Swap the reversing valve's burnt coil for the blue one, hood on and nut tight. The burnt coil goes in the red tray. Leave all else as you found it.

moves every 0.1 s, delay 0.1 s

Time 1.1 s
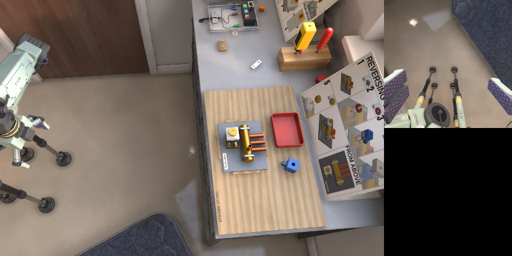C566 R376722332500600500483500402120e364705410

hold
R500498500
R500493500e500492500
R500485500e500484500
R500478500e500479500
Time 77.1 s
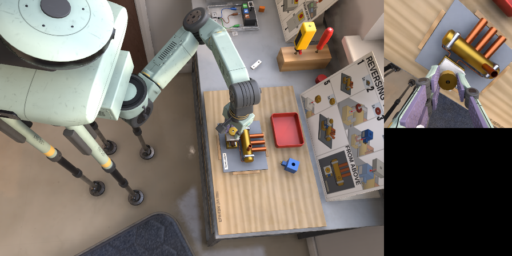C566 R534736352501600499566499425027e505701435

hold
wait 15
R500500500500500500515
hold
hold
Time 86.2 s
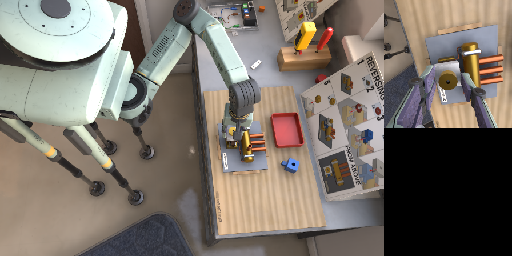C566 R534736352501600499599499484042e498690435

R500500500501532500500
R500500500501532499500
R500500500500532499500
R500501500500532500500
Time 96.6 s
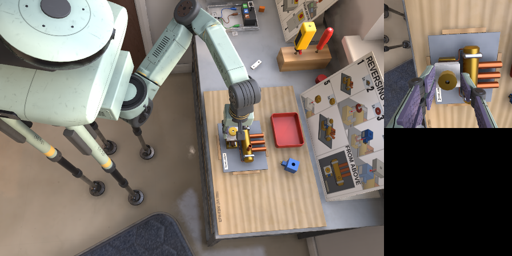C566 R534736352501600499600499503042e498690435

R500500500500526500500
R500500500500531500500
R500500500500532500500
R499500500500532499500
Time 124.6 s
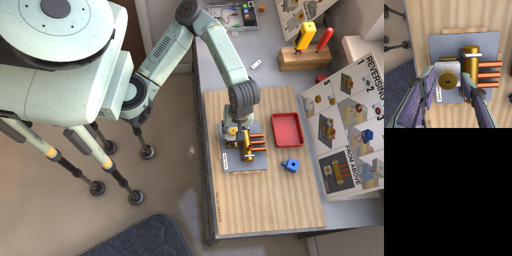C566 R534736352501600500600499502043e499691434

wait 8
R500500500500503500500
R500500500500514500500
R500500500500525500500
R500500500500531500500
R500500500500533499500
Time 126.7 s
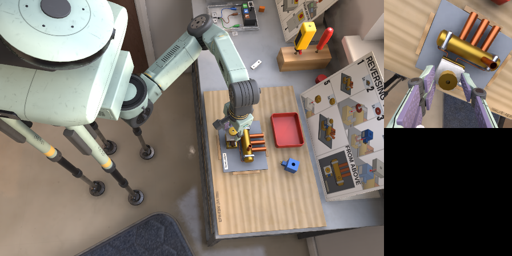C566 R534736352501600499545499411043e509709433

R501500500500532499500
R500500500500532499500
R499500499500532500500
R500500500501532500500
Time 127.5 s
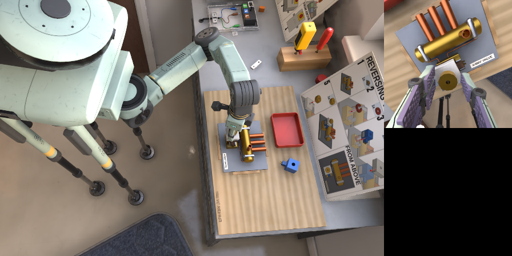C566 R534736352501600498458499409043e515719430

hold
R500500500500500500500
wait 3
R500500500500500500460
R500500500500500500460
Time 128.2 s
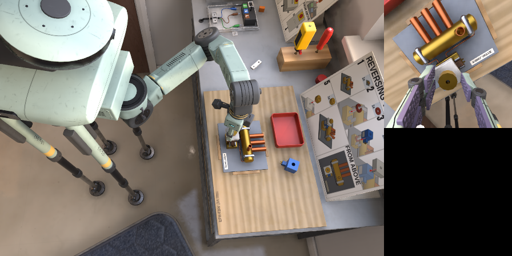C566 R534736352501600498452499412043e515719430

R500500500500500500460
R500500500500500500461
hold
hold
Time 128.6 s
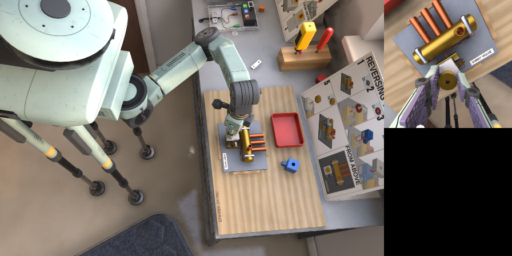C566 R534736352501600498452499412028e515719430

hold
hold
hold
hold
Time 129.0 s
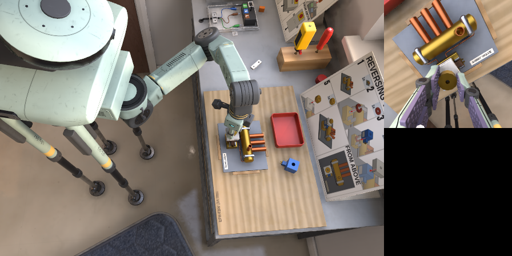C566 R534736352501600498452499412027e515719430

hold
hold
hold
hold
hold
hold
hold
R500500500
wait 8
R500500500500496500500
R500500500500483500500
R500500500500469500500
R500500500500463500500
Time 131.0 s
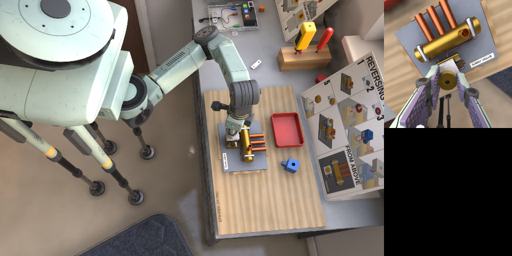C566 R534736352501600498466499406027e514718430

R500500500500461500500
R501500500500462500500
R501500500500461501500
R500500500499461500500
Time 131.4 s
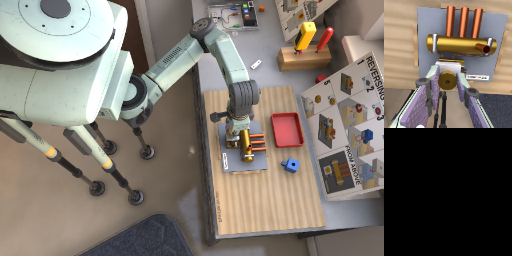C566 R534736352501600499521499402027e511711433

R500500500499462500500
R500500500500462500500
R500500500499462500500
R500500500499461500500
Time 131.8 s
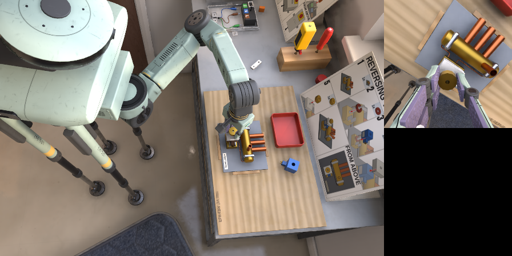C566 R534736352502600500565499424027e507703434

R500500500500462500500
R500500500500461500500
R500500500499462500500
R500500500499464500500
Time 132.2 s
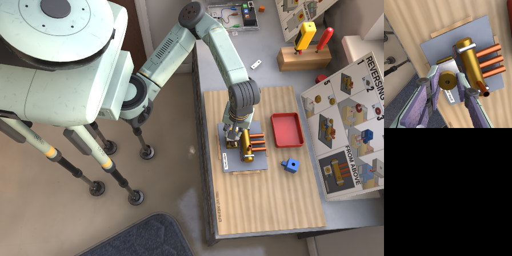C566 R534736352501600500597499476027e502695435

R500500500500478500500
hold
hold
hold
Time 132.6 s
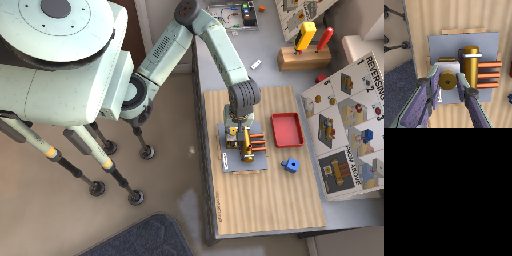C566 R534736352501600500600499502027e499690434

hold
R500499500
hold
R500500500
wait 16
R500500500500500500516
hold
hold
hold
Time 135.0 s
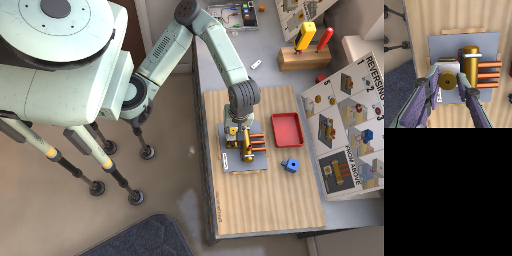C566 R534736352501600500600499502033e499690434

hold
hold
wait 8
R500500500500503500500
R500500500500514500500
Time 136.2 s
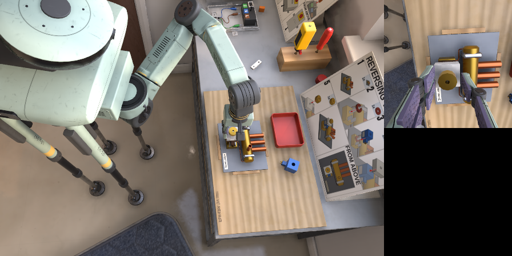C566 R534736352501600500600499502043e499690434

R500500500500526500500
R500500500500532500500
R500500500500532499500
R500500500500532499500
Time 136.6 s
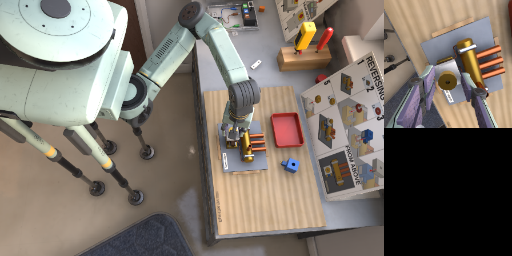C566 R534736352502600499594498467043e502695435

R500500500501532500500
R500500500501532500500
R499501499500532500500
R499501500500529500500
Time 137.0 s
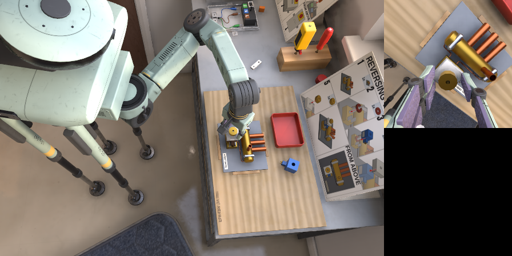C566 R534736352502600499573498432043e506703434

R500500500500518500500
hold
hold
hold
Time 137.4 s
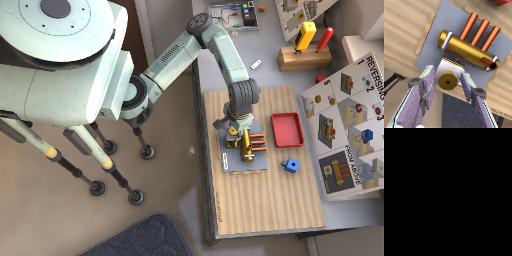C566 R534736352502600498552498414043e508707434

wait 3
R500500500500500500460
R500500500500500500460
R500500500500500500460
R500500500500500500461
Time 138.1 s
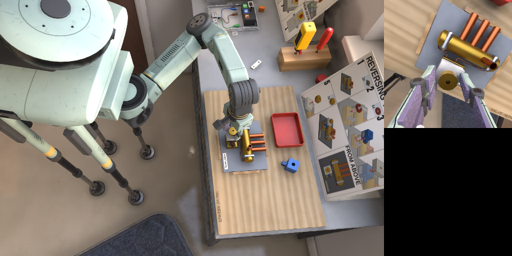C566 R534736352502600499552498415035e508707434

hold
hold
hold
hold
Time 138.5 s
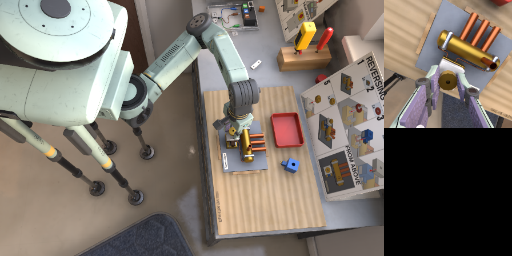C566 R534736352502600499552498415028e508707434

hold
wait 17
R500500500500497500500
R500500500500486500500
R500500500500474500500
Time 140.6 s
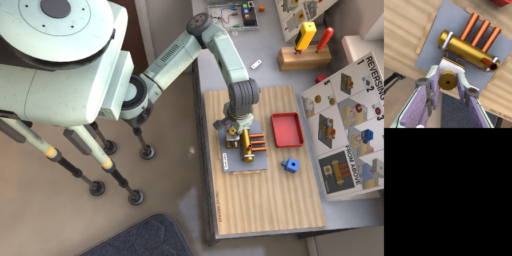C566 R534736352502600499555498416027e508707434

R500500500500468500500
R500500500500468500500
R500500500500468500500
R500500500500468500500
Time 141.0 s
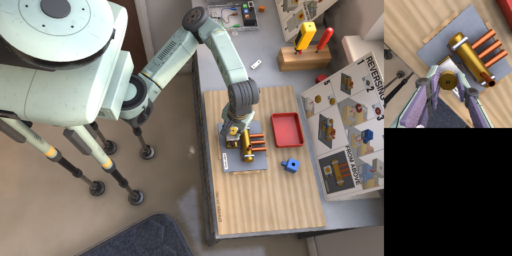C566 R534736352502600499582498443027e505701435

R500500500500468500500
R500500500500468500500
R500500500500470501500
R500500500499482500500
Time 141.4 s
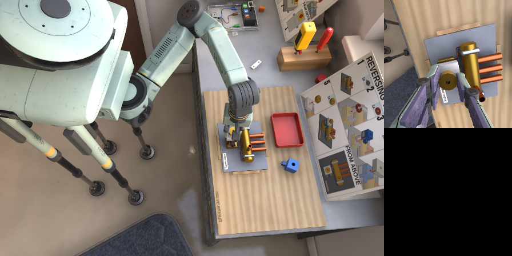C566 R534736352502600500600498492027e501694435

hold
R500500500500499500500
hold
hold
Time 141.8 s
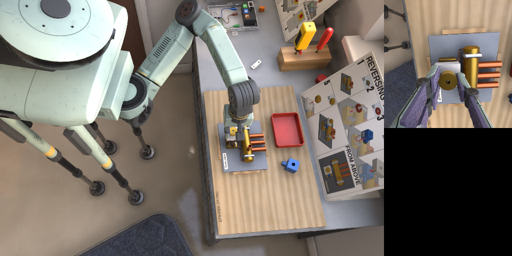C566 R534736352501600500600499503027e499691435

hold
hold
R500499500
hold
R500500500
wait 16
R500500500500500500515
hold
hold
hold
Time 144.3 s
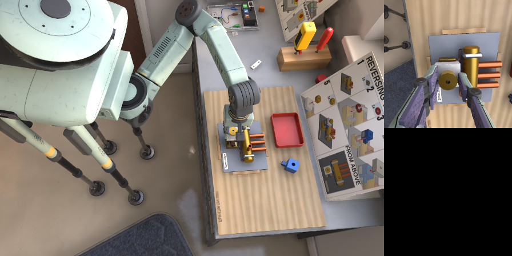C566 R534736352501600500600499503037e499691434

hold
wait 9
R500500500500500500460
R500500500500500500460
R500500500500500500460
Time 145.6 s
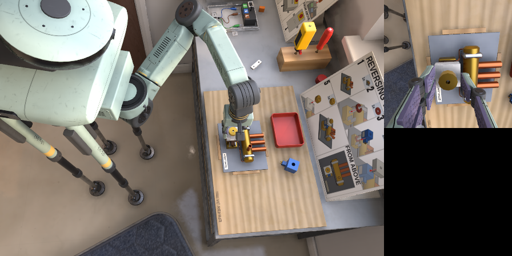C566 R534736352501600500600499503042e499691434

R500500500500500500463
hold
hold
hold
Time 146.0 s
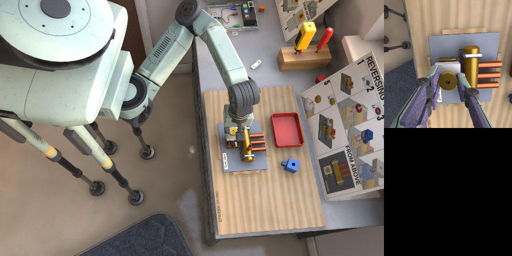C566 R534736352501600500600499503028e499691434

hold
hold
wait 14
R500500500500500500515
hold
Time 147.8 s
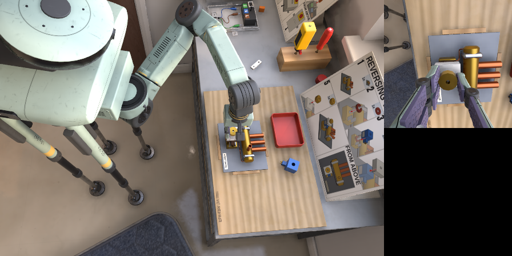C566 R534736352501600500600499503027e499691434

hold
hold
hold
hold
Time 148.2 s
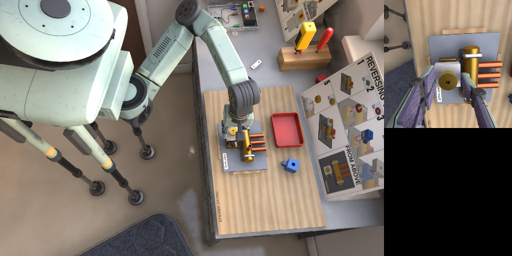C566 R534736352501600500600499503043e500691434

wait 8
R500500500500503500500
R500500500500514500500
R500500500500526500500
R500500500501532500500
R500500500501532500500
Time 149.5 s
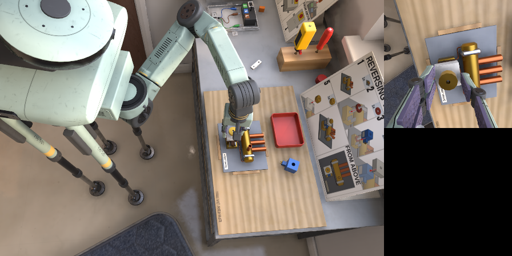C566 R534736352501600500599499484042e501694435

R500500500501532500500
R500500500500532500500
R500500500500532500500
R500501500501532500500
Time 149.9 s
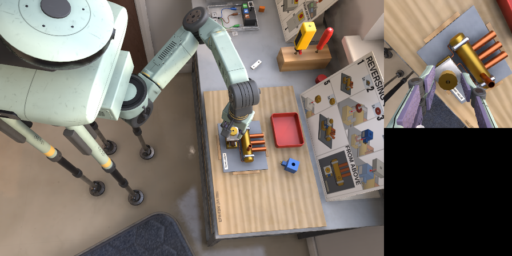C566 R534736352502600500581499441042e506701434

R500500499501532500500
R500500499501532500500
R500500500501532500500
R500500500501531500500
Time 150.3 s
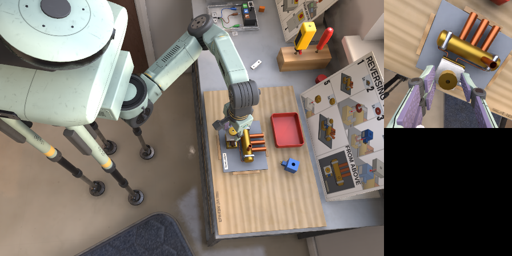C566 R534736352502600500550499414042e510708433

R500500500501531500500
R500501500501532501500
R500501500501532501500
R500500500500532500500
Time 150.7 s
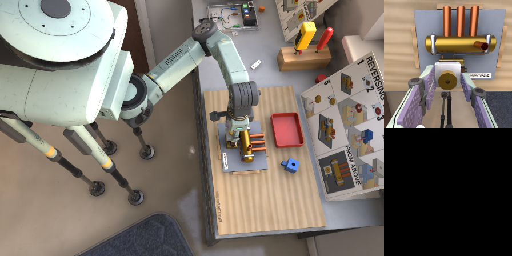C566 R534736352502600500507500400042e513714431

R500500500500532500500
R500500500501530500500
R500500500501518500500
hold
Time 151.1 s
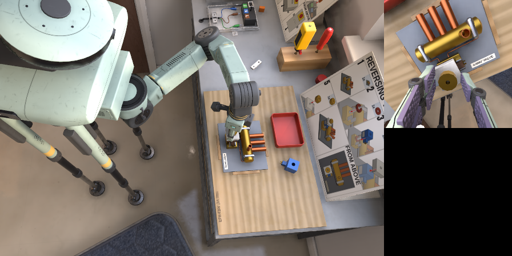C566 R534736352501600500457501410042e515718430

hold
hold
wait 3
R500500500500500500460
R500500500500500500460
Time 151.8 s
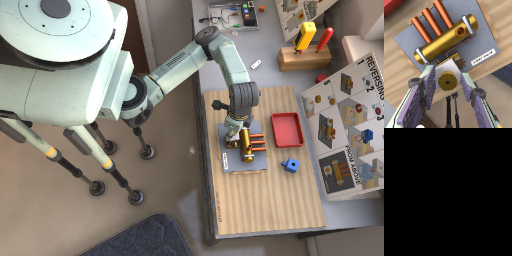C566 R534736352502600501452501412042e515717430

R500500500500500500460
R500500500500500500462
hold
hold
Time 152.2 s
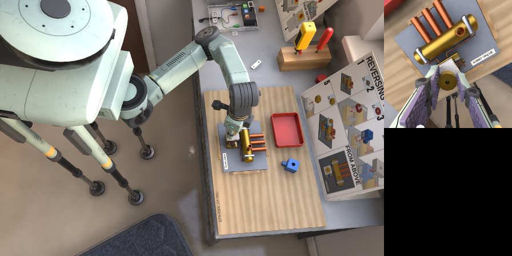C566 R534736352501600501452501412028e515717430

hold
hold
hold
hold
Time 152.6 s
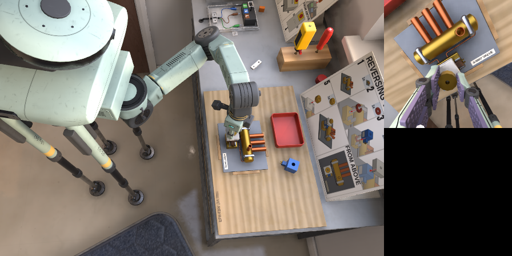C566 R534736352502600501452501412027e515718430

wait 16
R500500500500499500500
R500500500500493500500
R500500500500487500500
R500500500499484500500
R500500500499484500500
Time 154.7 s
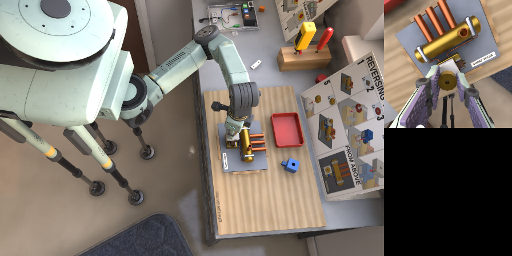C566 R534736352501600501461501408027e515716430

R500500500500484500500
R500500500500484500500
R500500500499484500500
R500500500499484500500
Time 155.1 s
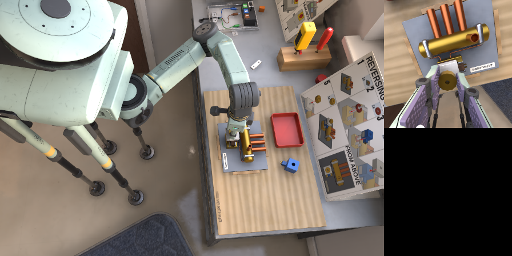C566 R534736352501600501483501401027e513713431

R500500500499484500500
R500500500499484500500
R500500500499484500500
R500500500499484500500
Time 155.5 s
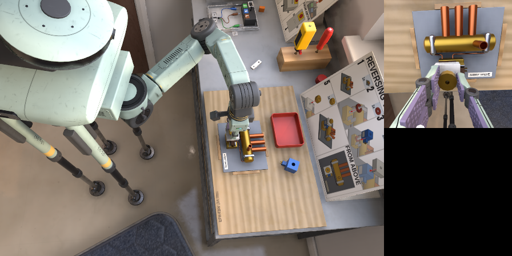C566 R534736352501600501506501400027e512710432

R500500500499484500500
R500500500499484499500
R500500500499484499500
R500500500499484500500
